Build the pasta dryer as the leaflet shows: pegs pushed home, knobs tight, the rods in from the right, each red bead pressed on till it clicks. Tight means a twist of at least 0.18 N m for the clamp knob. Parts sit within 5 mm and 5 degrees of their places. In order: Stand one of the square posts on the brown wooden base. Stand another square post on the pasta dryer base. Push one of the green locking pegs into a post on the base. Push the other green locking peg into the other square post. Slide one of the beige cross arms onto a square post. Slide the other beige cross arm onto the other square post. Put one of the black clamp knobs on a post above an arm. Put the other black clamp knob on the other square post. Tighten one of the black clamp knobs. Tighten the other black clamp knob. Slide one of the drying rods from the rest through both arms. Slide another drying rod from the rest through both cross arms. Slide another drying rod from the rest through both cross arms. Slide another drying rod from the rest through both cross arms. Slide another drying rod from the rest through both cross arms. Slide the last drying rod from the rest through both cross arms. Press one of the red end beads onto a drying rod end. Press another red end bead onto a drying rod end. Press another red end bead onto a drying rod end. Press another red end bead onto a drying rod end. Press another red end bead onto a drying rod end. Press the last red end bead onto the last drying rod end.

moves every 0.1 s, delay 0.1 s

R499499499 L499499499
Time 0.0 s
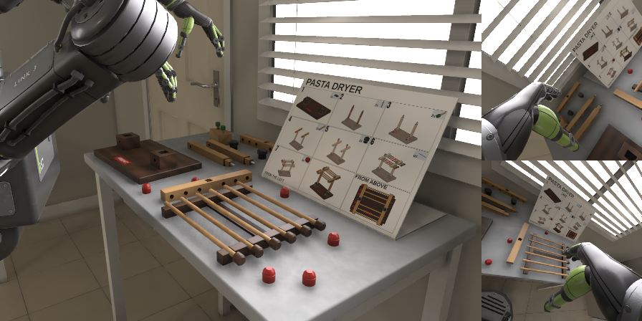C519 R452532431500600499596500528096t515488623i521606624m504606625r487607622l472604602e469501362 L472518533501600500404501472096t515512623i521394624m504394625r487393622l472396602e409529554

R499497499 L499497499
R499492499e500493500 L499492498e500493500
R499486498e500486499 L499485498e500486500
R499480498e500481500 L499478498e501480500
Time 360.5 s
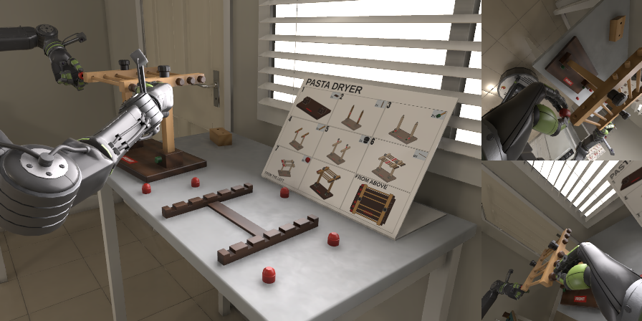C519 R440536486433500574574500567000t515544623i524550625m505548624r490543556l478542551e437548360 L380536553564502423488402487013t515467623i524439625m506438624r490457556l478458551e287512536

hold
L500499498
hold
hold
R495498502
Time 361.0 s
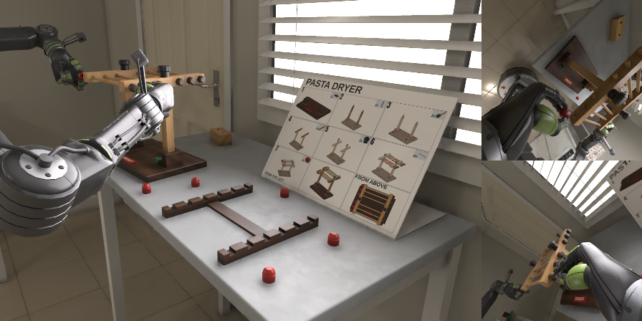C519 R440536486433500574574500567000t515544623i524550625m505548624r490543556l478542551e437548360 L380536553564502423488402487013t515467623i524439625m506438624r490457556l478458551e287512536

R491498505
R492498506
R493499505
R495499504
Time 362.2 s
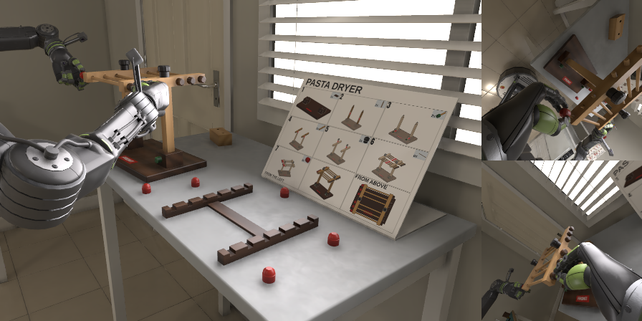C519 R437536488433500574574500567000t515544623i524550625m505548624r490543556l478542551e438547361 L382536551564502423488402487013t516467624i524439625m505439625r490457556l478458551e287512536

R500499499 L506499491
L505498493t500489497i499505499
L504498494
L504498494
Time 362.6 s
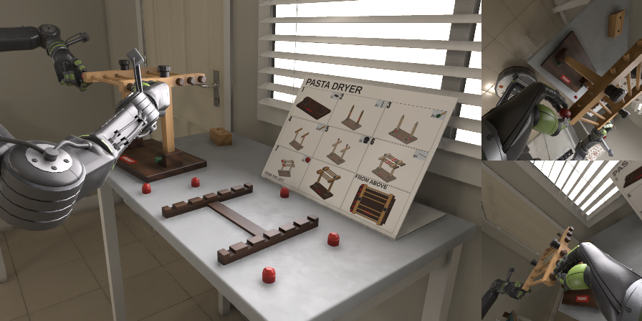C519 R437536488433500574574500567000t515544623i524550625m505548624r490543556l478542551e438547361 L385536548564502423488402487013t516467624i524439625m505439625r490457556l478458551e288513536

L502499495
hold
hold
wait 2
R498499500
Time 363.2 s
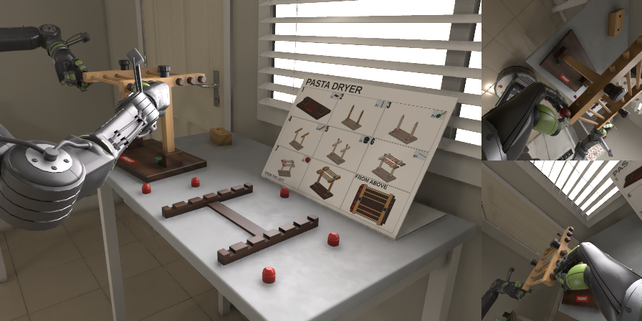C519 R437536488433500574574500567000t515544623i524550625m505548624r490543556l478542551e438547361 L385536547564502423488402487013t516467624i524439625m505439625r490457556l478458551e288513536

R496499502 L500498498
R495498503
R496498503
R497499502 L500499498
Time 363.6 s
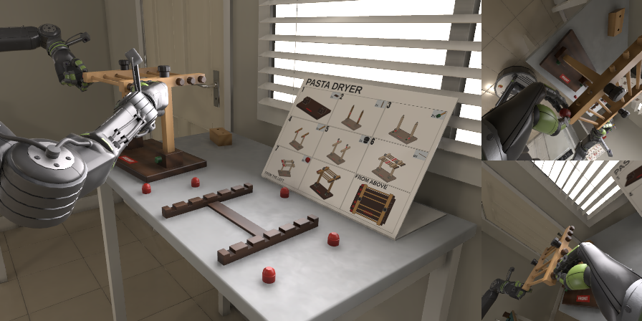C519 R436536489433500574574500567000t515544623i524550625m505548624r490543556l478542551e439546363 L386536547564502423488402487013t516467624i524439625m505439625r490457556l478458551e288513536

R497499501t502516493 L501499497
R497499501t501510496i498494498m501495498r499500501 L502499496
R497499501t501505498i499497499m501498499r500500502l500500502 L503498495t500487496i499506498m500506498
Rr500499503l501499503 Lt500485495i499507497m500507497
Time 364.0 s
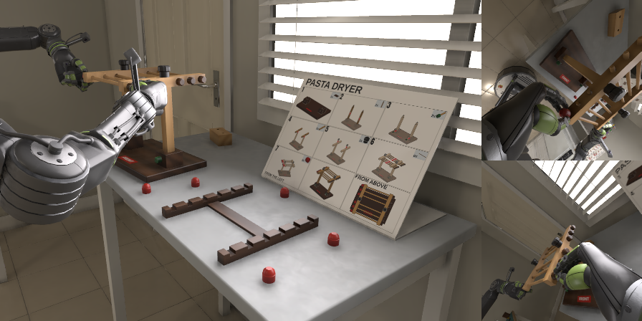C519 R436536490433500574574500567000t515543624i524550625m506548624r490543556l478542551e439546363 L386536547564502424488402487013t516467624i524439625m505439625r490457556l478458551e288513536

Rt500506498r500499503l501499503 L502498495t500483494i498508497m500508496
Rm500499500r500499503l501499502
Rt500508497m500498499 Lm500508497
Rt501509497i499496498
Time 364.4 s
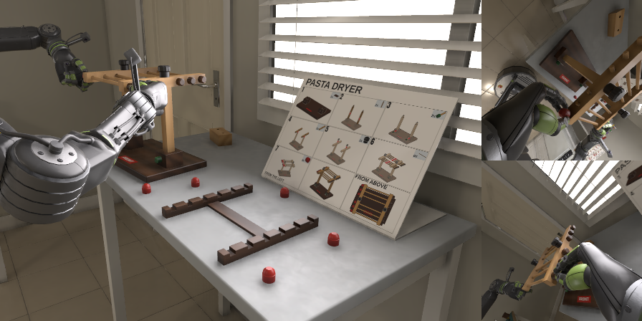C519 R436536490433500574574500567000t515542624i524550625m506548624r490541560l479540554e439546363 L386536547565502424488402487012t515466623i524439625m505439624r490457556l478458551e288513536

Rt501510497i498495498r500500499
Rt500506498i499496499
R498499498r499500500
R500499496i499497499m499499500r500500501l500500501
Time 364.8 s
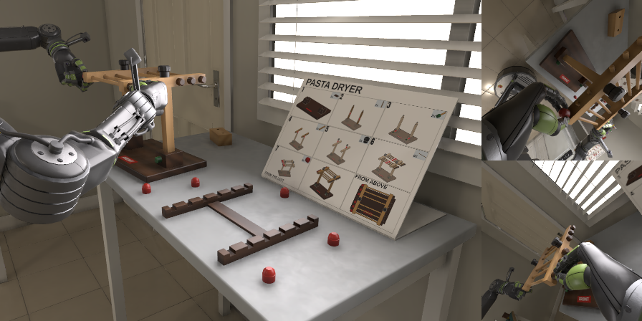C519 R436536490433500574574500567000t516542624i524550626m506548624r490541560l479540555e439546363 L386536547565502424488402487012t514466623i524439625m505438625r490457556l478458551e288513536

R504498493t500507498
R507499490t500508497i498496498m500498499
R509499488t501509497i498495498m500496498r500500499l500500499 L500499498
R508499488t501510497
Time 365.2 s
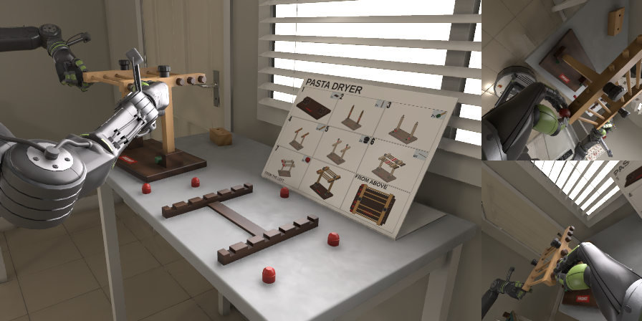C519 R438536487433500574574500567000t515543624i523550625m506549625r490541561l479540555e438548361 L386536546564502423488402487012t514466623i524439625m505438625r490457556l478458551e288513536

Rt501511496i499494498
R501498497r500501499l500501499
hold
Rm500495497
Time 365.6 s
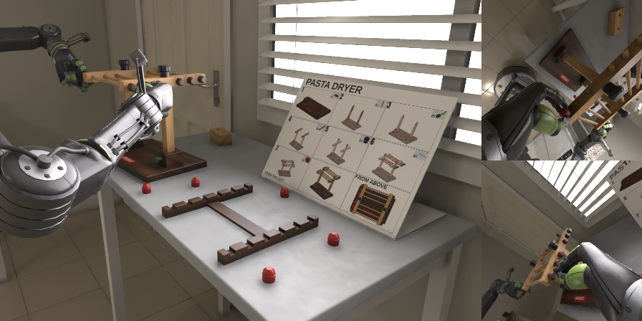C519 R440536485433500574574500567000t516544624i524550626m506549625r490542560l478541554e437548359 L386536546564502423488402487012t514466623i524439625m505438625r490457556l478458551e288513536

Rt501511496i498494497r500500499
Rt501512495m499495497
Rt501513495i497493497m499494497l501500499
Rt501517493i497491496m499493496r500500499
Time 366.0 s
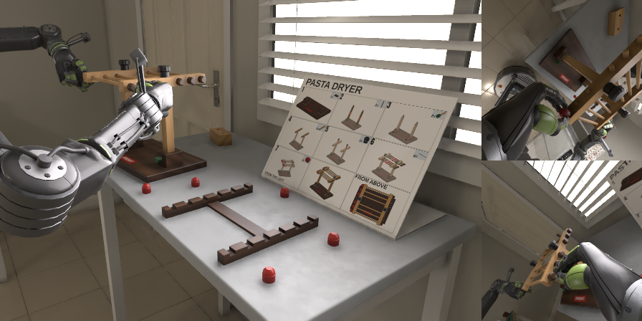C519 R440536485433500574574500567000t516544624i524551625m506549625r490542559l479541553e437548359 L386536546564502423488402487012t514466623i524439625m505438625r490457556l478458551e288513536

Rt502517492i497490496m499492495r499501498l500500498 L499498499
Rt501516493i497491496m499493496 L498498500
Rt501516493i496491496m499493496l500501499 L497499501
Rr500500499 L498499500
Rt502516493i497490496
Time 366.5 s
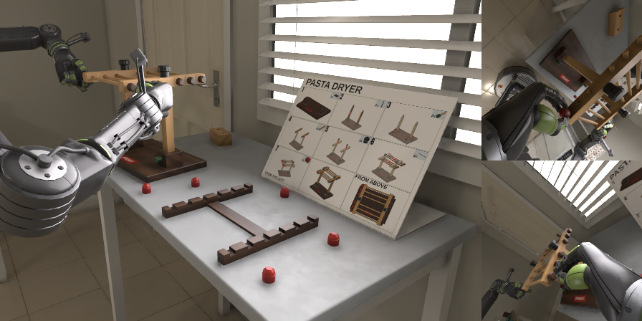C519 R440536485433500574574500567000t515545623i523551625m505549624r490543557l478542551e437548359 L386536547564502423488402487013t514466623i524439625m505438625r490457556l478458551e288513536

hold
Rr500501499
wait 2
R502490494498500496500e509485494 Lt501492498i499504499m500505498
R505480488496501491500e517465487 L499498499t499500500i500501500m500501500
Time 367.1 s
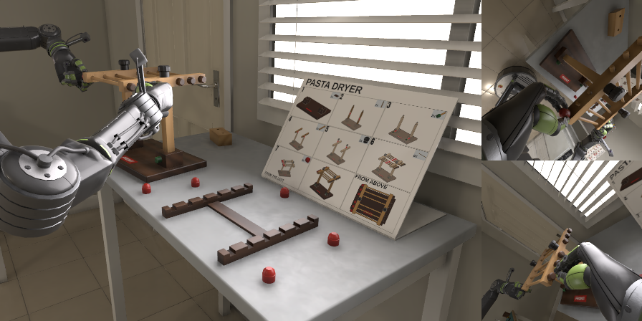C519 R440535485433502574574499567000t515546623i523551626m505549624r490543556l478542551e439546359 L386536547564502423488402487013t515467624i523439625m505438625r490457556l478458551e288513536

R509468480493502485500 L499498499t500502500i500498500m500498500
R511459475490502481500 L498498500t500504500i500496500m500496500
R513455471488503478500 L494498505t500506500i500493500m500493500r500501502l500501501
R513457469487503476500 L488494510501501500500t500506500i500493500m501493500r500503503l501503503
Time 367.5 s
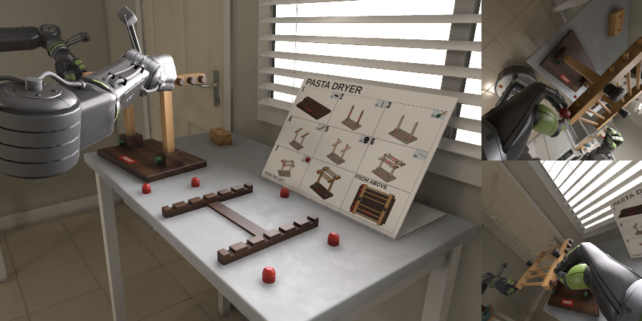C519 R445520475440529574575488566000t515546623i523551626m505549624r490543556l478542551e446520348 L385536549564502423488402487022t514471624i524434625m505434625r490457556l478458551e287513536

R513462469486503475500 L486480505507507499500i500496500m501496500r500502506l500501504
R512469470486503476500 L489464496514512498500t501502500m501499500r500501504l500501503
R512477470487502476500 L498455486518515498500l500499504
R512484469487502475500e496491493 L507454478520516498500r500500502e516482504
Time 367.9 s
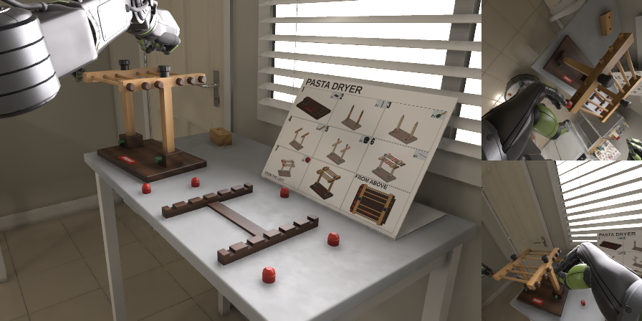C519 R451508462460563567571474566000t515546623i523551626m505549624r490543556l478542551e444507340 L380523548552515416483405472030t515475624i524430625m506430625r490460561l478460556e289509537

R512490470486503475500e494484487 L520460472520516498500e525481504
R511497470486503476500 L530467470519515498500r500500502l500500501e532483504
R511502470486502476500 L537471470518513498500r500500502e539483503
R511508471486502476500 L541474472517512498500r500500502l500501501e543481500
